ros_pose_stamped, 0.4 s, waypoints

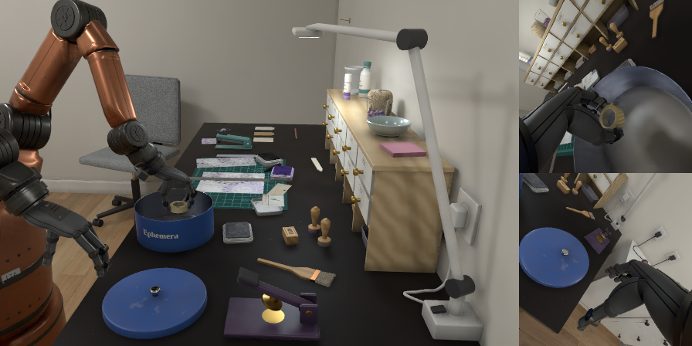R 600 89 904, 0 0 -100, 73 68 0, 81, tips 13 -10 103, 18 89 104, 3 90 105, -11 90 102. L 379 420 827, 1 0 -100, -31 -95 0, 37, tips 12 -14 104, 18 -64 105, 4 -64 105, -11 -59 102. Camera 1243 -95 1291, -69 63 -35, 67 74 1
right_pose: {position: {x: 0.6001, y: 0.0895, z: 0.9043}, orientation: {x: 0.398, y: 0.917, z: -0.001, w: 0.000}}
right_gripper: {position: 0.0806}
right_thumb: {thumb_x: 0.0125, thumb_y: -0.0103, thumb_z: 0.1033}
right_index: {index_x: 0.0177, index_y: 0.0890, index_z: 0.1043}
right_middle: {middle_x: 0.0033, middle_y: 0.0896, middle_z: 0.1053}
right_ring: {ring_x: -0.0106, ring_y: 0.0899, ring_z: 0.1022}
left_pose: {position: {x: 0.3794, y: 0.4198, z: 0.8265}, orientation: {x: -0.987, y: 0.159, z: -0.003, w: 0.001}}
left_gripper: {position: 0.0374}
left_thumb: {thumb_x: 0.0122, thumb_y: -0.0138, thumb_z: 0.1040}
left_index: {index_x: 0.0177, index_y: -0.0640, index_z: 0.1052}
left_middle: {middle_x: 0.0037, middle_y: -0.0636, middle_z: 0.1052}
left_ring: {ring_x: -0.0106, ring_y: -0.0592, ring_z: 0.1024}

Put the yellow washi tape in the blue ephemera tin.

right_pose: {position: {x: 0.6004, y: 0.0901, z: 0.9042}, orientation: {x: 0.398, y: 0.917, z: -0.001, w: 0.000}}
left_pose: {position: {x: 0.3790, y: 0.4201, z: 0.7699}, orientation: {x: -0.988, y: 0.157, z: -0.006, w: 0.003}}
left_gripper: {position: 0.0223}
left_thumb: {thumb_x: 0.0142, thumb_y: -0.0248, thumb_z: 0.1031}
left_index: {index_x: 0.0173, index_y: -0.0580, index_z: 0.1043}
left_middle: {middle_x: 0.0032, middle_y: -0.0586, middle_z: 0.1041}
left_ring: {ring_x: -0.0106, ring_y: -0.0599, ring_z: 0.1024}
